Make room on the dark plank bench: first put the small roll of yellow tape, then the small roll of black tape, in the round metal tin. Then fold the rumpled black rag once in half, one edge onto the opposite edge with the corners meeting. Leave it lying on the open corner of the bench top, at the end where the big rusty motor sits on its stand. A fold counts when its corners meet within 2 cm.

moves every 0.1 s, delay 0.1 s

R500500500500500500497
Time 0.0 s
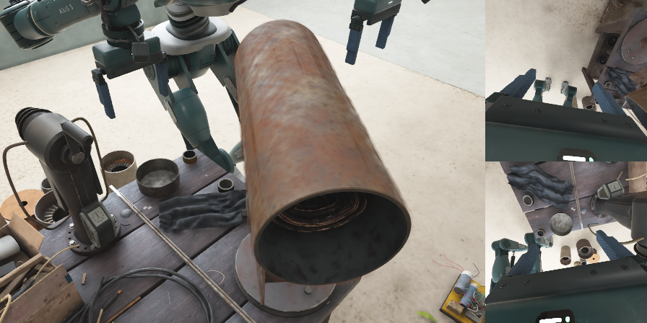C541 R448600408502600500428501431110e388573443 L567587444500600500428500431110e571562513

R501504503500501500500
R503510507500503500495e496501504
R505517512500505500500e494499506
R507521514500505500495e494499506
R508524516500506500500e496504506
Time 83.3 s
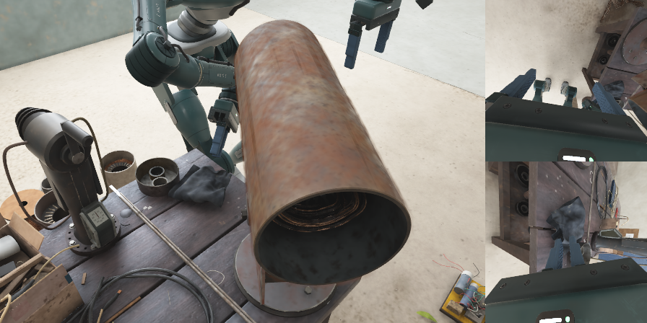C541 R483651431476560423481420443014e456582423 L567590444500600500428500431110e571565513

hold
hold
hold
R499500500501502497500
R498500499502504494505
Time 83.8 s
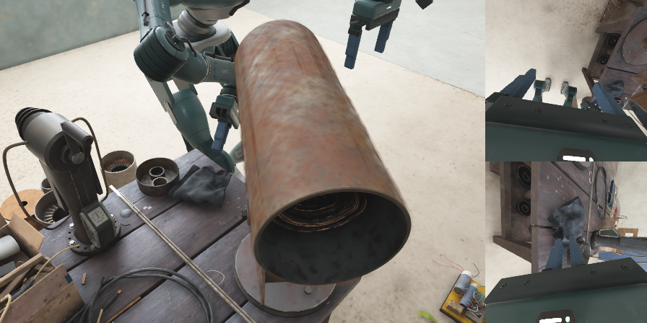C541 R483650433476560424481420443014e459580423 L567590444500600500428500431110e571565513

R497500498503506493500
R497501498503506492500
R497501498503507491500
R497500498504507491500
R498500497504508490500
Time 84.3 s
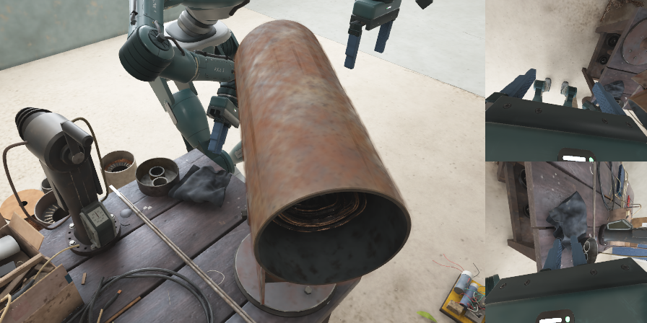C541 R482650432477568430462428442019e450578421 L567590444500600500428500431110e571565513

R498500496504508489503
R498501497504508489500
R498501497505509488500
R498501497505509488500
R498501497505509487504
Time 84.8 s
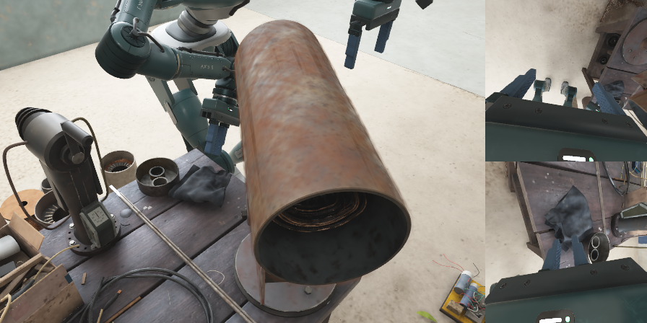C541 R481650430481577439441441444022e442577421 L567590444500600500428500431110e571565513

R499501498505509487500
R500501499506510487500
R501500499506511487500e477493501
R500500499505511487504
R501501499505511487500
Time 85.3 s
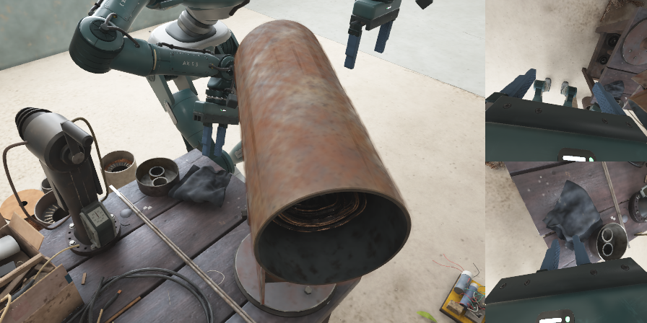C541 R481651430490586449421463452030e429574421 L567590444500600500428500431110e571565513

R501502500505511488500
R502501500505513490500
R502501500505515493503
R501501500506515494500
R501502500506515495500
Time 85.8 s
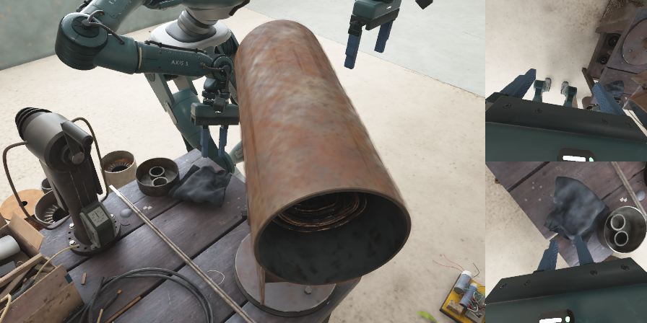C541 R481652430495591460405483473033e421574423 L567590444500600500428500431110e571565513

R501502500505515495500
R502502500505514495503
R501502500504513495500e497496500
R502502500504513495500
R502502500504513495500
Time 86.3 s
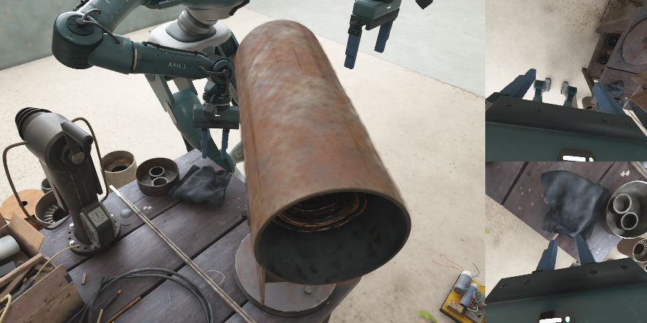C541 R482653430495595469400493496036e420573423 L567590444500600500428500431110e571565513

R502502500504511496500
R502501500504510496500
R501501500504510496503
R501501500503509497500
R501501500502508498500
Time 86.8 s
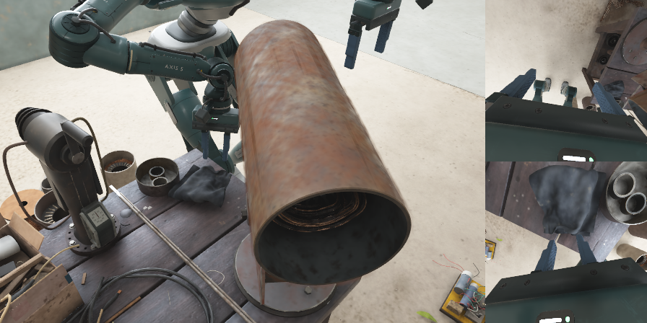C541 R483653430496597476401499514039e418573424 L567590444500600500428500431110e571565513

R501501500501505498500
hold
hold
hold
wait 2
R500504501504498499511
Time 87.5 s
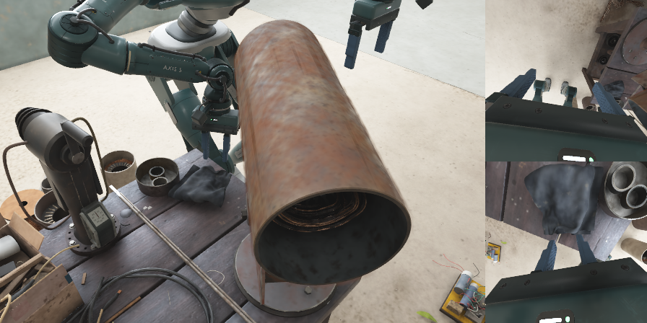C541 R483654430497597478402501519039e417573424 L567590444500600500428500431110e571565513

R500508502508495499518
R499511501511495499500
R499511501511496498500
R498511500510497498500
R497511500508498499500
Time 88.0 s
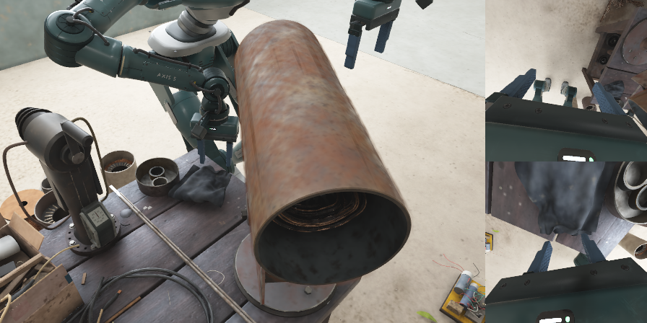C541 R483658431500600493401501513057e415573425 L567590444500600500428500431110e571565513

R498510499
R499510499502500500500
R501508499500503500500
R501506499500505500500
R500504498500507500500
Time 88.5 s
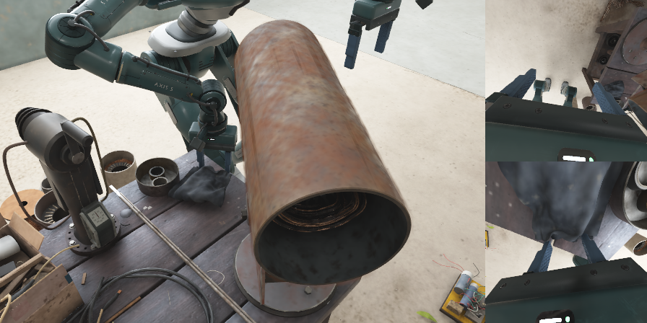C541 R482663430500600498401501514057e415575425 L567590444500600500428500431110e571565513

R500503497500508500500
R500502498500507500500
R500502499500505500500
R499503500
R500503500
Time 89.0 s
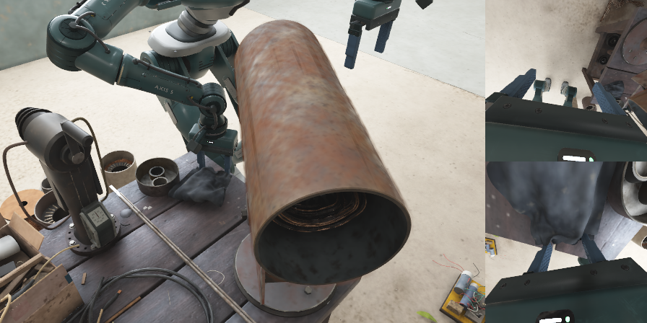C541 R482665429500600498403501525057e415575425 L567590444500600500428500431110e571565513

R500504501
R500504500
R499503500
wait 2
R501503499500500501504
R502503498501499502508
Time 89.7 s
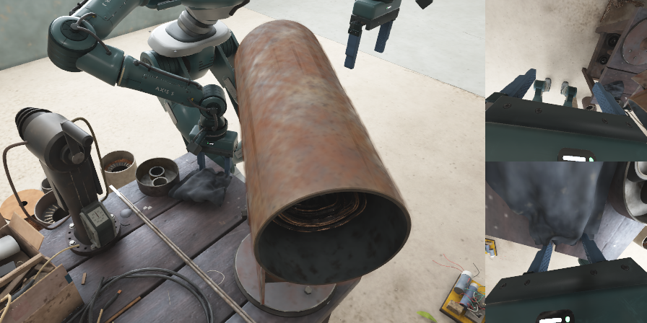C541 R482666429500600498403500525057e416576425 L567590444500600500428500431110e571565513

R503502497
R502502497500499500505
R502503496500499500500
R503503497500499500504
R503503496
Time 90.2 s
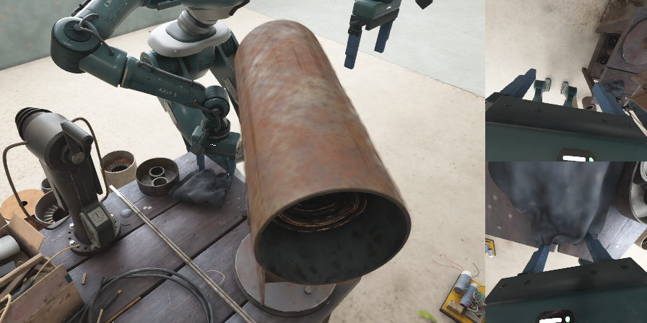C541 R483666428499600499403499524070e417576425 L567590445500600500428500431110e571565513

R503503496500501501504
R503502496
R503502497
hold
hold
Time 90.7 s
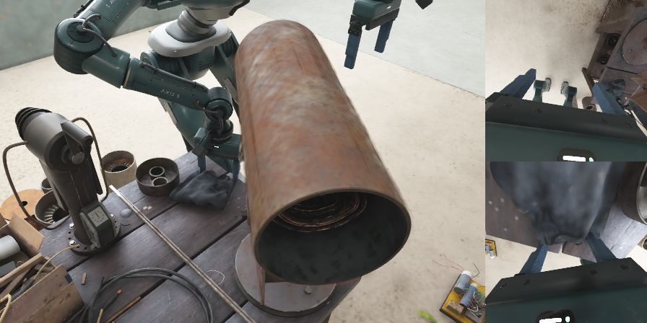C541 R485666426499600498403499524077e419577424 L567590444500600500428500431110e571565513

hold
R501503498501501500505
R502503497501501500509
R502503496
R502503496500501501504
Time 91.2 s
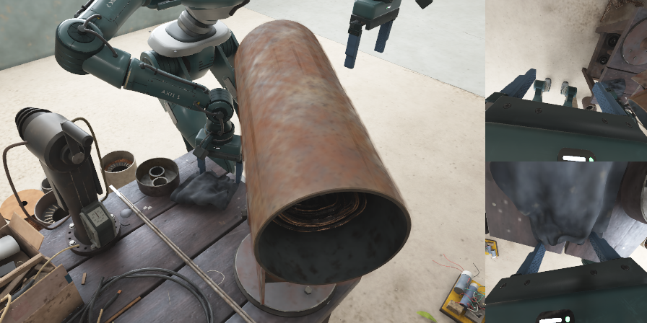C541 R486666425500600499403500525086e419577424 L567590445500600500428500431110e571565513

R502503496e505498498
R502502496
hold
hold
hold
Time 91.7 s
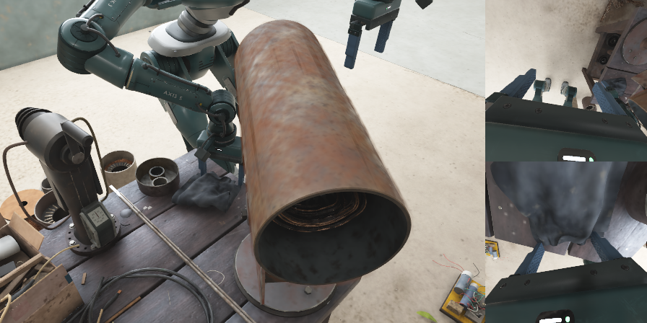C541 R487666424499600499403500526090e421576423 L567590444500600500428500431110e571565513

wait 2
R500500500
hold
R500499500
R500497500
R500496500
R500495501499500499500
R500494502497500499500
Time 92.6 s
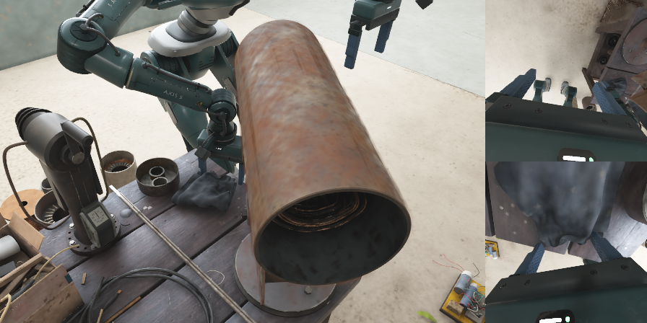C541 R487665424499600499403499526090e421576423 L567590444500600500428500431110e571565513

R501493503495500500500
R503491503494500501500
R503488504491500502500
R502485504489500503500
R500483505489500503500
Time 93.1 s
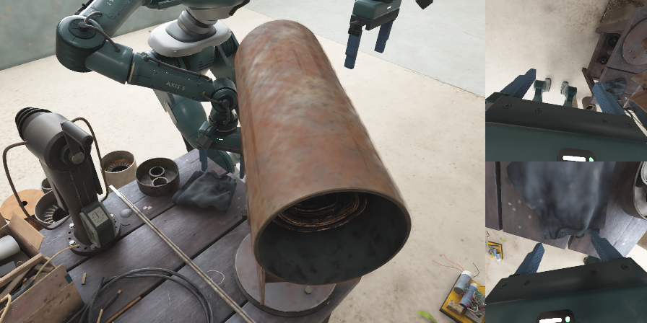C541 R488659426498599487403501526090e421575423 L567590444500600500428500431110e571565513

R500483503489500503500
R499489501493500502500
hold
R499500500
hold
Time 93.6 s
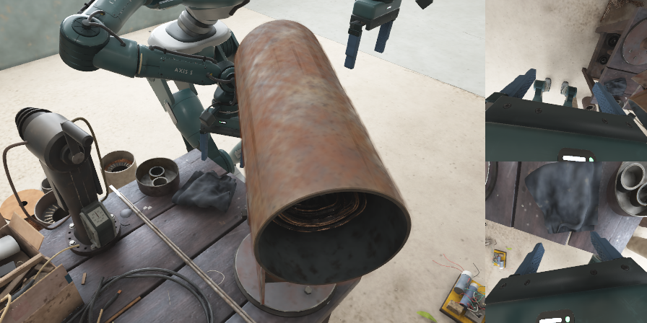C541 R488654427495597475403501526090e423574423 L567590444500600500428500431110e571565513

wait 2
R499496504500501500503
R497492508501501500507
R496487511
R494485512502501500505
R494484513
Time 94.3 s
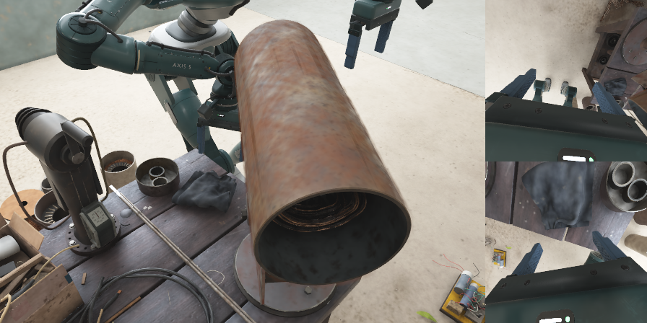C541 R486649431494597477404501527102e421573423 L567590444500600500428500431110e571565513

R493482513502501499500
R493480514503501499500
R492480514504502499505
R493480513504502499500e490489502
R493481512504501499500
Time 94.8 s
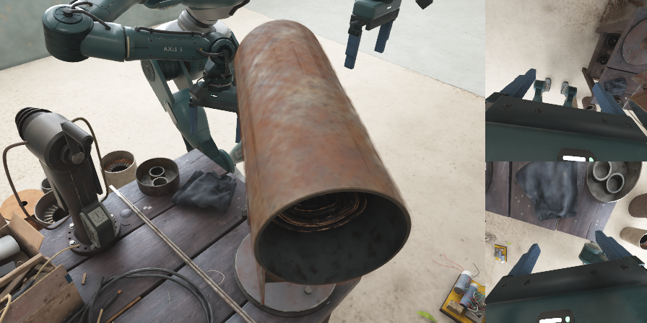C541 R482639438496598482405501530107e415569424 L567590444500600500428500431110e571565513

R493482512504501499500
R493482511504501499503
R494484509503501499500
R495487507502501500500
R497493504
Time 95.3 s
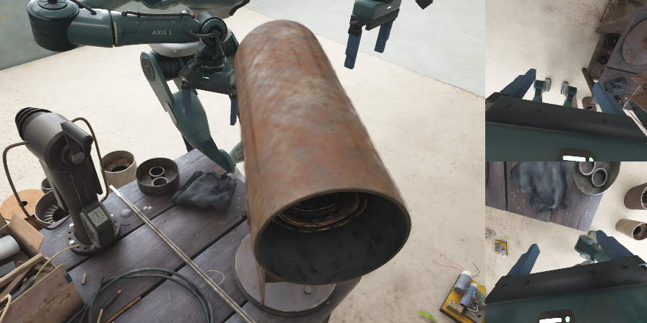C541 R479631443497599487405502531110e411566426 L567590444500600500428500431110e571565513

R499498502501500500500
hold
R499500500
hold
R500500500
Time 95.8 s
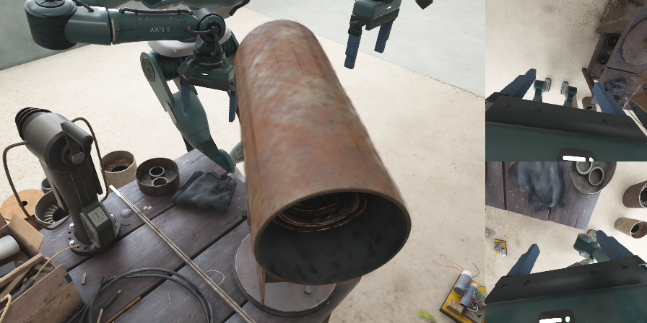C541 R478630443497599489405501531110e410565426 L567590444500600500428500431110e571565513

hold
hold
hold
hold
hold
hold
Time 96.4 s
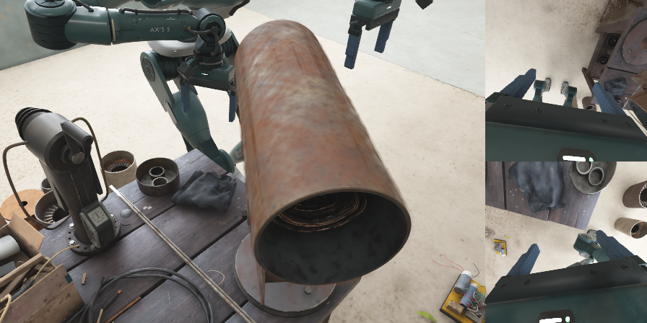C541 R479630443497599488405501531110e410565426 L567590444500600500428500431110e571565513

hold
hold
hold
hold
hold
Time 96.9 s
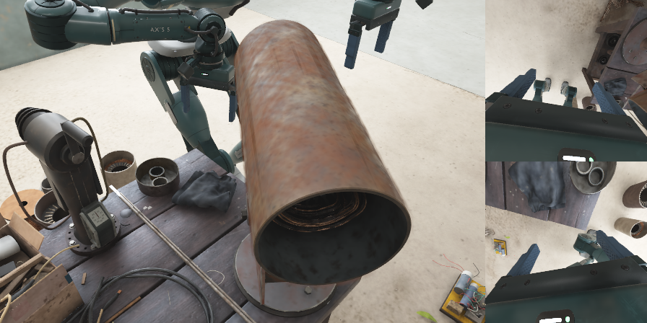C541 R479630443497599489405501531110e410565426 L567590444500600500428500431110e571565513

done
